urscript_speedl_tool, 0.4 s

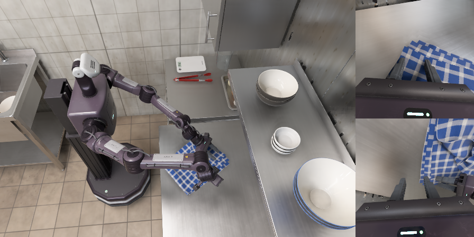R 173 1207 505, 31 90 30, -70 0 72, 40. L 202 1304 682, 74 56 -38, -46 0 -89, 44. Camera 2172, -1 81 59, 100 2 0

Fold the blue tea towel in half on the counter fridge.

speedl(in_tool([0.000, 0.000, 0.001, 0.00, 0.00, 0.00]), a=5) # right
rq_move(161) # right
speedl(in_tool([0.005, 0.000, -0.002, 0.00, 0.00, 0.00]), a=5) # left
rq_move(152) # left
